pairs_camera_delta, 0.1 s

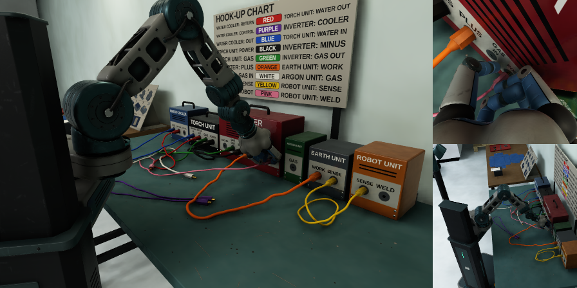R 179 53 970, 49 57 66, 70 19 -69, 28, tips 0 -25 158, -14 0 129, 0 22 155, 23 0 97. Base. Camera 391, -2 -96 -28

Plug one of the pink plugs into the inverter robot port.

position x=+2 y=+0 z=+2 rotation rx=-0.1 ry=-0.1 rz=+0.0 grip=-3 thumb thumb_x=+0 thumb_y=+0 thumb_z=+1 index index_x=+0 index_y=+0 index_z=+0 middle middle_x=+0 middle_y=-4 middle_z=+1 ring ring_x=+1 ring_y=+0 ring_z=+2 | base forward=+0 left=+0 turn_left=+0.0
